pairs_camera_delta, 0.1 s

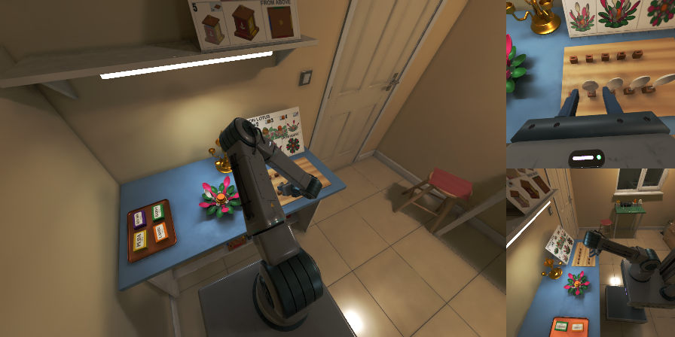R 157 90 920, -30 7 95, 90 -32 30, 45. Base. Camera 1628, 0 -69 -72

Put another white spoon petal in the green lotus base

position x=-2 y=+0 z=+2 rotation rx=+0.0 ry=+0.1 rz=+0.0 | base forward=+0 left=+0 turn_left=+0.0
